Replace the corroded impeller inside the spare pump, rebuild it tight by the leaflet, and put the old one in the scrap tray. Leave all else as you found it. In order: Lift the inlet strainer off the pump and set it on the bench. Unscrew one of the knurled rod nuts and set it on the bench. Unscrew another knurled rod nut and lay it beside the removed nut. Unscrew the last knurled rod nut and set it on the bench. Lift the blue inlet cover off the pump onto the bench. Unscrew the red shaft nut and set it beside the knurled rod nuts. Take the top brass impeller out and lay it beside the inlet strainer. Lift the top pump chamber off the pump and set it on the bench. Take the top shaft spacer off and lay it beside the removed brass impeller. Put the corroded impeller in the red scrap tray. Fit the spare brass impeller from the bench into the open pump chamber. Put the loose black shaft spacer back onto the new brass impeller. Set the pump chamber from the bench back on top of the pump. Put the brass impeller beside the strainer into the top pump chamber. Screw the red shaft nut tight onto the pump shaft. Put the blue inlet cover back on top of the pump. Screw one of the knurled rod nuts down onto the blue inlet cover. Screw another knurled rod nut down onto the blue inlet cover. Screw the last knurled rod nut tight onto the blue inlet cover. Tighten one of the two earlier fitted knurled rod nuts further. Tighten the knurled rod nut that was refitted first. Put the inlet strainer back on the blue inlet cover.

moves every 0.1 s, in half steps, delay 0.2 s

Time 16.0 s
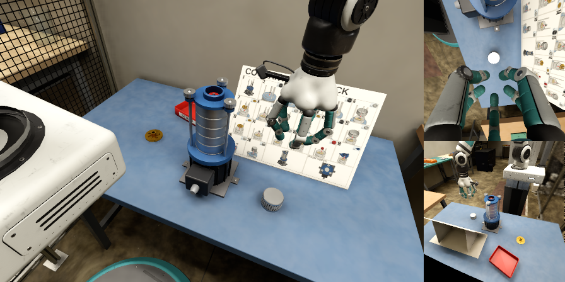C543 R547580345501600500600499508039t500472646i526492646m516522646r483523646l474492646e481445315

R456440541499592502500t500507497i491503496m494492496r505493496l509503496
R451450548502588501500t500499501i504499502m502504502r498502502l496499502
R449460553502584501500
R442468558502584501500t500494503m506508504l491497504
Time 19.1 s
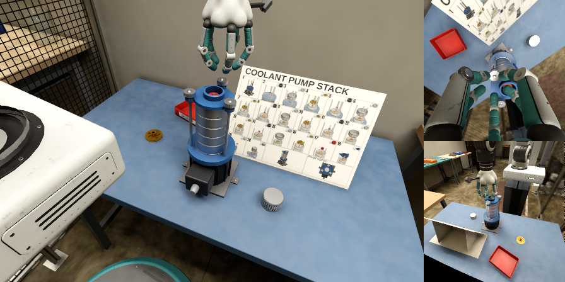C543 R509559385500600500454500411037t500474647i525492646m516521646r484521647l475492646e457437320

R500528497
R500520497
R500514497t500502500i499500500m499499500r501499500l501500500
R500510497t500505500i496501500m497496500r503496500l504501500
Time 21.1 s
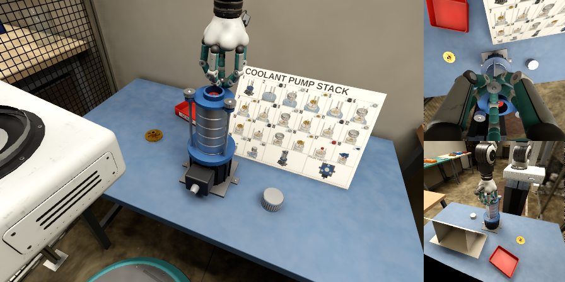C543 R509570384500600500508500400021t500481647i518495646m510515646r488515646l482493646e461439325

R500496497501394498500m491485490
R500498497501394498500
R501498496500394500500
R501496496499394502500
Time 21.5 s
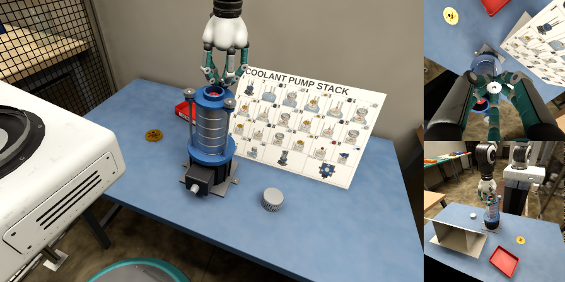C543 R509570384501600500583500444021t500481647i518495646m511515646r489515646l482494646e461439325

R501498496500394500500
R501498496500394500500
R501498496500394500500
R501498496500394500500
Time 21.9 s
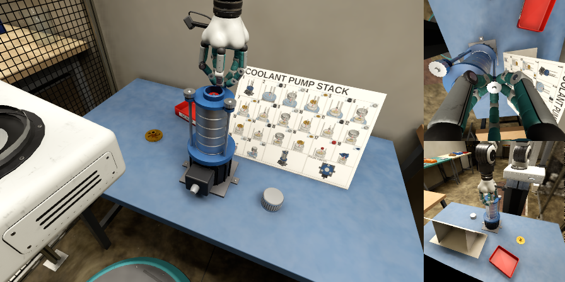C543 R509570384500600500598500520021t500481647i518495646m511515646r489515646l482494646e461439325

R501496496500394500500
R501496496500396500500
R501498496500396500500
R501498496500394500500
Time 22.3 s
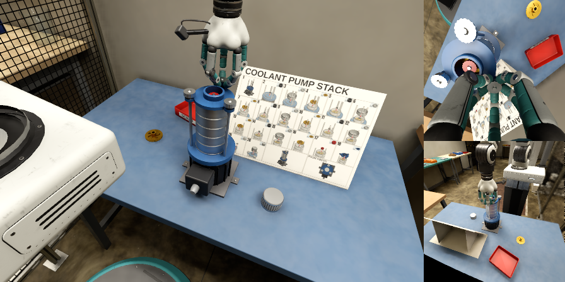C543 R509570384500600500554500584021t500482647i518495646m511515646r489515646l482494646e461439325

R501496496500394500500
R500498497500394500500
R500498497500394500500
R501496496500394500500
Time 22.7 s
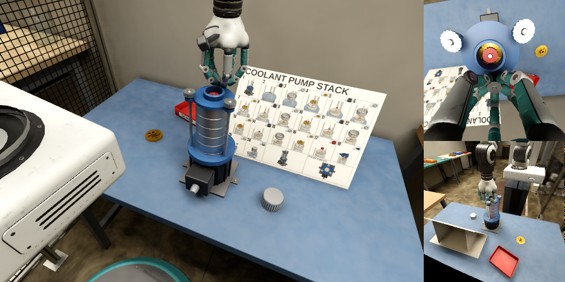C543 R509570384500600500488500599021t500482647i518495646m511515646r489515646l482494646e461439325

R501498496500394500500
R500498497500394500500
R500498497500394500500i483502491r511485490
R500496497500394500500
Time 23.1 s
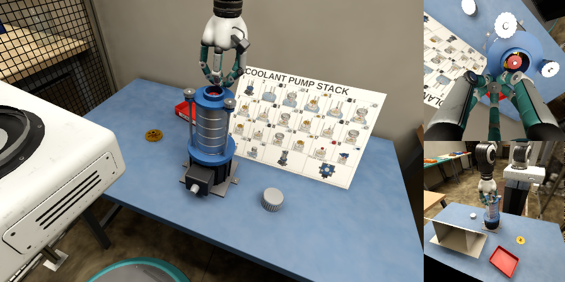C543 R509570384500600500415500553021t500482647i517495646m511515646r489515646l482494646e461439325

R500496497500396500500
R500498497500402500500
R500498497500412500500t500511494i485503492m491487491r510487491l514505492
R500498497500432500500t500505498i494501497m496494497r504495497l506502497
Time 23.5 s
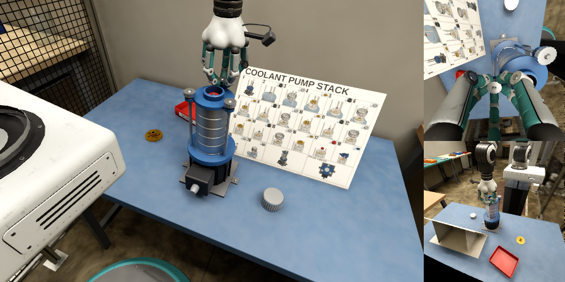C543 R509570384500600500403500478021t500482647i517494646m511515646r489515646l482494646e461439325

R500498497500454500500t500499500i501500500m501500500r500501500l499500500
R500498497500476500500m501500500
Rm501501500r500501500
Rt500500499i500500499l500500499
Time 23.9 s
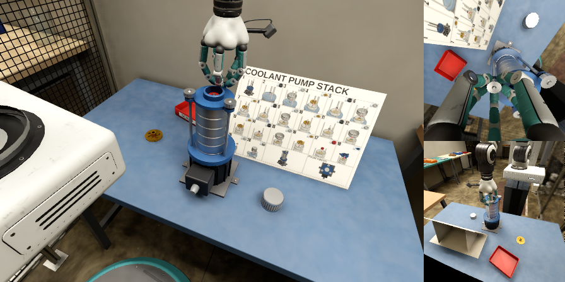C543 R509570384500600499421500439023t500481647i518494646m511516646r488516647l481494646e461439325

Rt500498500i502499500m502502500r499502500l498500500
Rt500496500i504498500m503504500r498503500l496499500
R500498497503502500500m504505500
R500494497503514500500i501499500l499500500
R501490496500530500500m504505501
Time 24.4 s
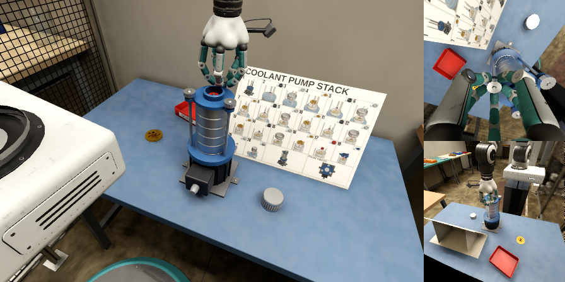C543 R509569384500600500423500437028t500477647i522493646m512517646r486518647l478493646e461439325

R500492497500552500500
R500496497500574500500t500501500m502504502
R500498497500590500500m501503501
R500498497500600500500m500502501
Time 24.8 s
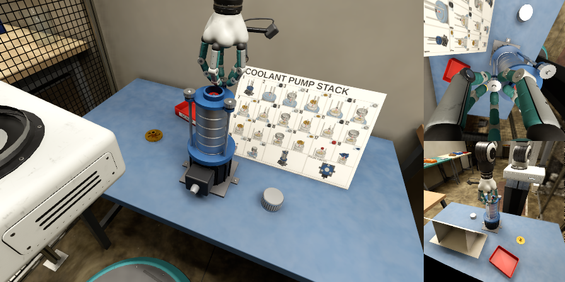C543 R509568384500600500407500462033t500476647i522493646m515520646r486520647l477493646e460439324

R501496498500604500500t500499500m499499500
R501496498500606500500i501500500m498498500
R500496497501606498500l499500501
R500498497501606498500m499498500l499500501
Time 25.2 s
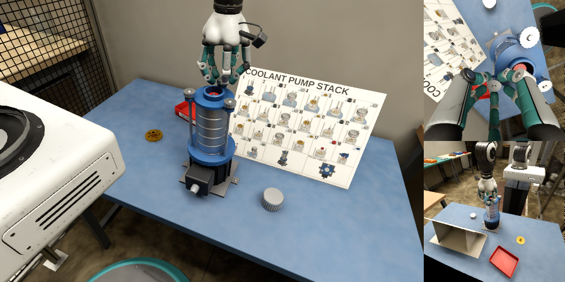C543 R509568384500600500406500535034t500476647i522493646m515522647r486520647l478493646e460439324

R498498499500606500500l499500500
R500498497502606501500
R501498498502606501500
R500498497500606500500
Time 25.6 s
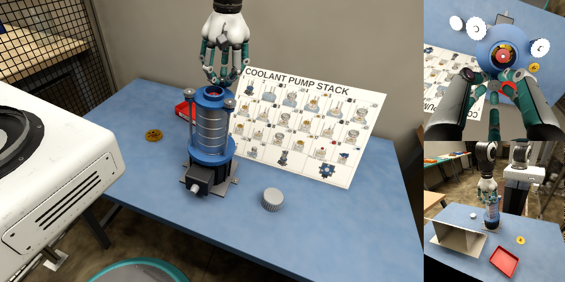C543 R509568384500600500460500592033t500475647i523492646m514520647r486520647l477493647e460439324

R500500497500604500500
R500498497500604500500
R500498497500606500500
R500498497500606500500
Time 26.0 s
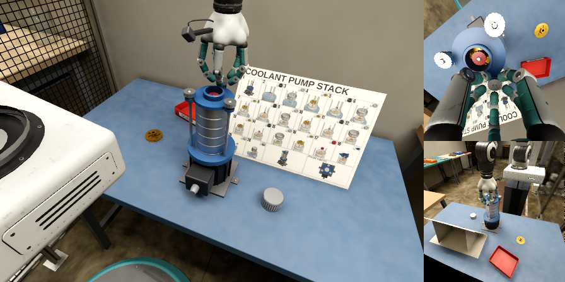C543 R509568384500600500537500593033t500475647i523492646m514520647r486520647l476493647e460439324

R500500497500606500500
R501498498501606498500
R501498498501604498500
R500498497502604501500
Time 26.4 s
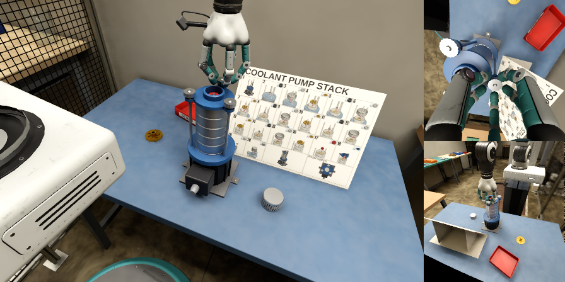C543 R509568384500600499593500538033t500475647i523492646m514520647r486520647l476493647e460439324

R500500497502606501500
R500500497500606500500
R500500497500606500500
R500500497501606498500
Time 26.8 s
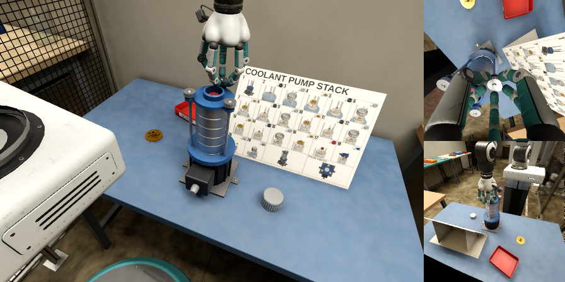C543 R509568384500600500592500461033t500475647i523492646m514520647r486520647l476493647e460439324

R500500497501606498500
R498500499500606500500
R500500497500604500500
R500500497500596500500
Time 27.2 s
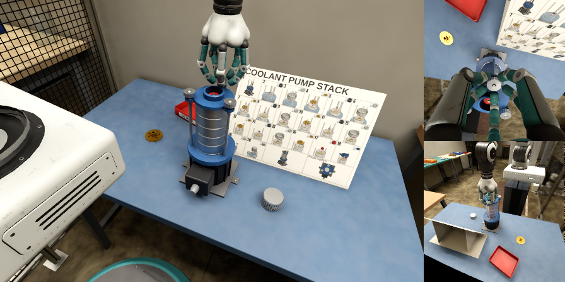C543 R509568384500600500536500407033t500475647i523492646m514520647r486520647l476493647e460439324

R500500497500586500500
R500504497500568500500
R501506498501546498500t500502500m499499500r501499500l501500500
R501504498501522498500t500505500i496501501m497496500r503496500l504501500
